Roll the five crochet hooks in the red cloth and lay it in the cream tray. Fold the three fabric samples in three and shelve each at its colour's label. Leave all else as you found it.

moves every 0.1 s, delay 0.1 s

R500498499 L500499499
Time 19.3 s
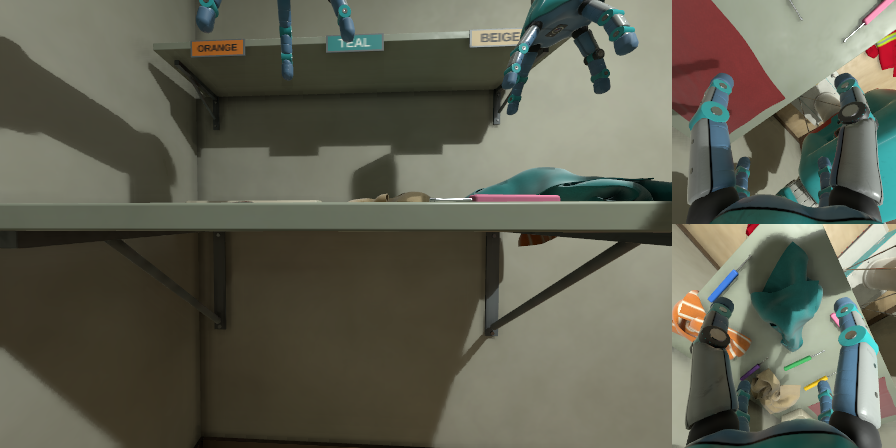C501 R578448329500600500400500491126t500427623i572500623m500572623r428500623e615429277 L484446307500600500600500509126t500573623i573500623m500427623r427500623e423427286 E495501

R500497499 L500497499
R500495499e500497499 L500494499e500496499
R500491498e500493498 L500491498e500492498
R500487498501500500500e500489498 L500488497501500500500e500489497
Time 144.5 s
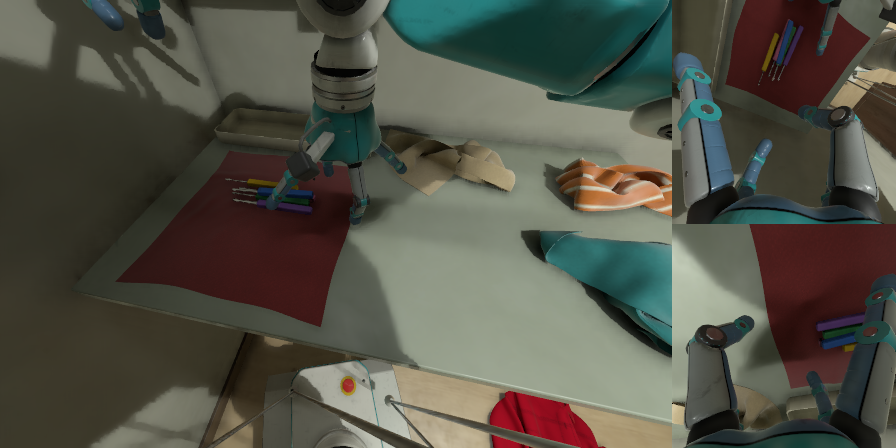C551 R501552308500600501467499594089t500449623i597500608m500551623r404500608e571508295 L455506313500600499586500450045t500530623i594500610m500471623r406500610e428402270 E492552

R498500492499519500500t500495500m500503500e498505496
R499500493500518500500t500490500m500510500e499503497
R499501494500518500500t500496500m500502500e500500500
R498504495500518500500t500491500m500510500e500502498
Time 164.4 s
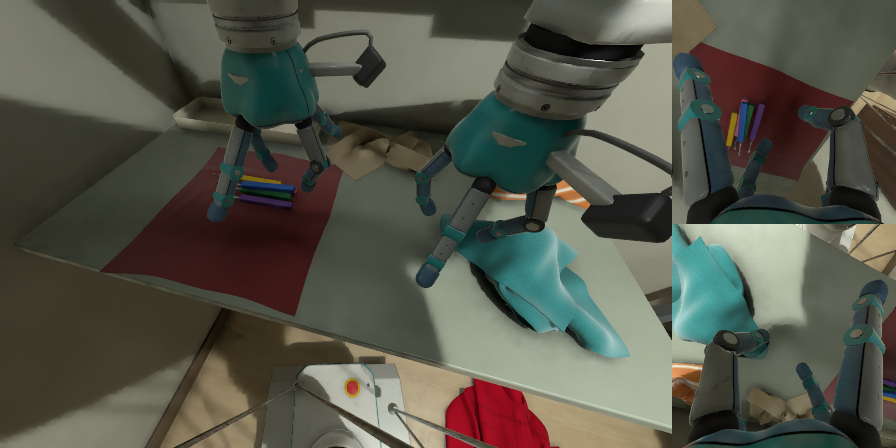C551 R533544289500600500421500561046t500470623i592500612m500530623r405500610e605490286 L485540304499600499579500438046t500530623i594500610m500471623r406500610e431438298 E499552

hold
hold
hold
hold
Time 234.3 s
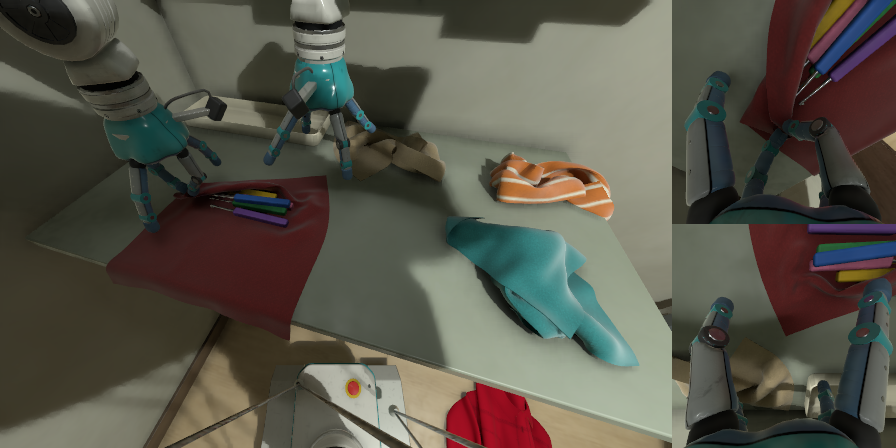C551 R494549332500600500451500587126t500427623i594500611m500572623r408500612e556487295 L440558316500600500597500474000t500507621i575500622m500496619r424500622e398449294 E500552

R499498499500508500500t500502500m500498500r496500496
R499499499500513500500t500506502i500500499m500491503r497500497
R500499499500516500500t500502500i501500499m500497500r496500496
R500499499500517500500t500508502i499500501m500488503r497500497
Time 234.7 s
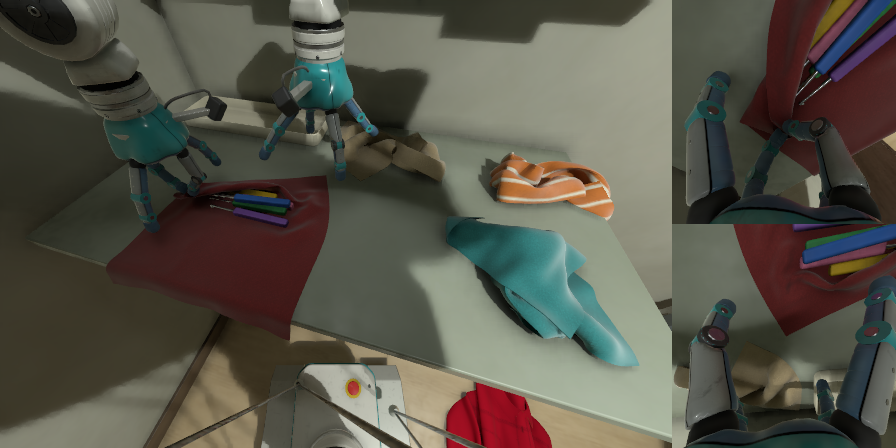C551 R494549332500600500464500593124t500431624i595500609m500568624r408500612e555487295 L440558316500600500597500474000t500507621i575500622m500496619r424500622e398449294 E500552

R499498499500517500500t500500499i501500499m500501499r496500496
R498499499500517500500t500509502i499500501m500487503r497500497
R498499499500518500500t500499499i501500499m500503498r496500496
R498499500501518500500t500505501i500500501m500493501r496500497
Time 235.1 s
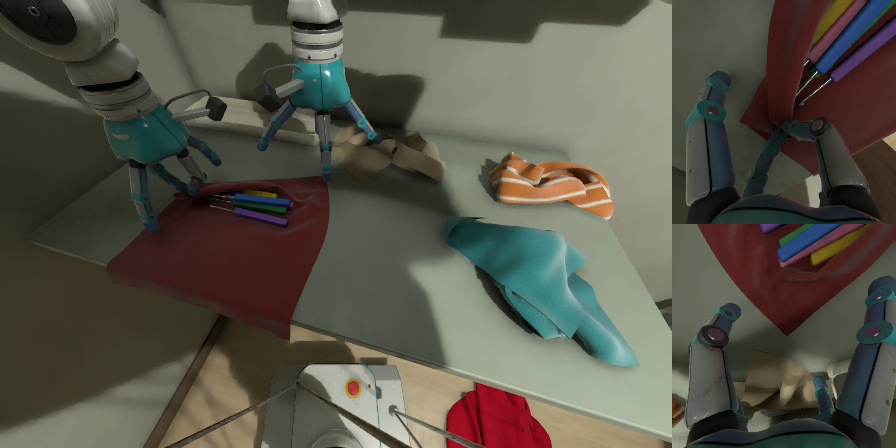C551 R493550332500600500490500599111t500437625i595500609m500561626r408500612e555488295 L440558316500600500597500474000t500507621i575500622m500496619r424500622e398449294 E500552

R498499500501517500500t500513501i497500503m500481501r499500499e497499500
R497499500500517500500t500502499i501500500m500500499r496500496
R497499500500517500500t500509500i497500503m500489500r499500499
R497500499500517500500t500494498i502500498m500510497r497500497
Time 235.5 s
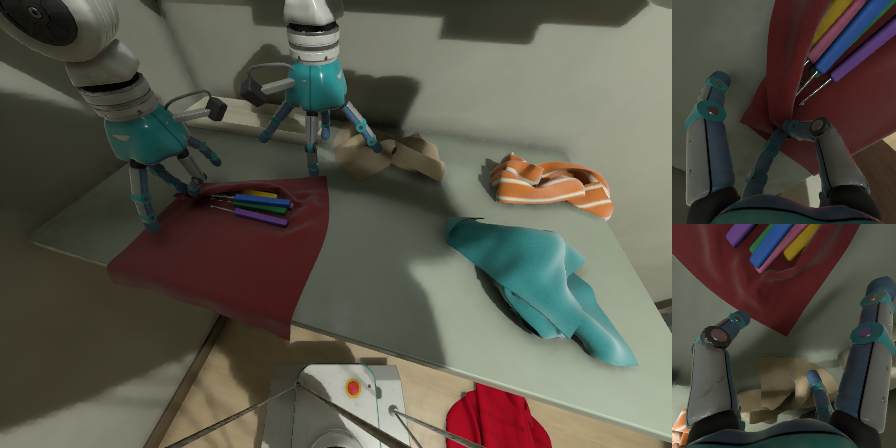C551 R492550333500600500516500599096t500444625i595500609m500552626r406500611e553488294 L440558316500600500597500474000t500507621i575500622m500496619r424500622e398449294 E500552

R497500499500517500500i501500499m500509497
R497499500500517500500t500494498m500509497
R497499500500518500500t500499499i503500497m500503499
R497499499500518500500m500500499
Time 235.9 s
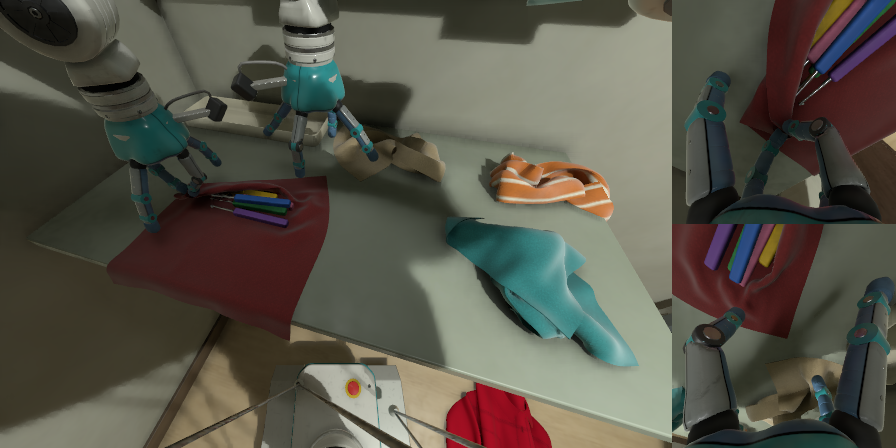C551 R491550333500600500542500591107t500439624i595500610m500560623r404500609e551489293 L440558316500600500597500474000t500507621i575500622m500496619r424500622e398449294 E500552

R497499499500517500500t500503500i502500498m500497500
R497499500501517500500t500507500i501500499m500494501r501500501
R496500499501517500500t500504500m500497500r499500500
R496500498500517500500t500507501m500489501r501500501
